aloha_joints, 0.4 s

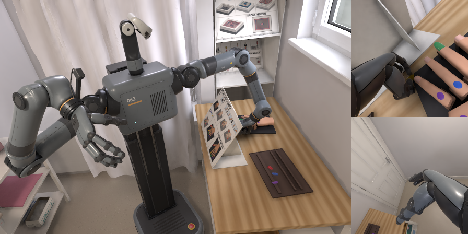R joints 28 69 23 122 -93 91 -89, 449 -187 576, 23 77 -59, 88 -43 -22, 96, tips 17 -13 122, 29 106 123, 6 107 125, -18 107 121. L joints 12 99 -97 77 -27 58 -9, 97 564 12, 0 0 -100, 58 82 0, 2, tips 17 -32 107, 25 -56 109, 6 -44 70, -13 -41 62. Torso joints 755. Base. Camera 965 -244 953, -76 33 -56, 46 88 -11
[0.216, 1.727, -1.698, 1.345, -0.475, 1.019, -0.164, 0.02, 0.017, -0.032, 0.107, 0.025, -0.056, 0.109, 0.006, -0.044, 0.070, -0.013, -0.041, 0.062, 0.496, 1.212, 0.396, 2.136, -1.624, 1.582, -1.557, 1.00, 0.017, -0.013, 0.122, 0.029, 0.106, 0.123, 0.006, 0.107, 0.125, -0.018, 0.107, 0.121, 0.755, 0.000, 0.000, 0.000]

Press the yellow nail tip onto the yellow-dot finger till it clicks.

[0.242, 1.721, -1.686, 1.360, -0.503, 1.018, -0.116, 0.00, 0.018, -0.034, 0.107, 0.025, -0.054, 0.108, 0.006, -0.044, 0.070, -0.013, -0.041, 0.062, 0.495, 1.212, 0.397, 2.136, -1.624, 1.582, -1.557, 1.00, 0.017, -0.013, 0.122, 0.029, 0.106, 0.124, 0.006, 0.107, 0.125, -0.018, 0.107, 0.121, 0.755, 0.000, 0.000, 0.000]
